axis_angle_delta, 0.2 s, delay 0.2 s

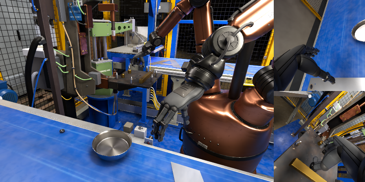R 295 -481 190, 0 -1 -100, 66 -75 1, 20, tips 13 17 90, 14 62 91, 5 36 62, -8 34 55. L 508 208 231, 0 -1 -100, -99 -10 0, 81, tips 13 10 103, 18 -89 104, 3 -89 105, -11 -90 102. Camera 724 482 463, -37 -84 -38, -92 40 2

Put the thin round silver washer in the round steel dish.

right position: -3.4 -2.3 0.1; rotation: 0.01 -0.01 -1.00 16.9; gripper: 2.0; thumb: 0.0 0.0 0.0; index: -0.1 0.0 0.0; middle: 0.0 0.0 0.0; ring: 0.0 0.0 0.0
left position: -0.7 4.8 0.8; rotation: 0.36 -0.14 0.92 1.1
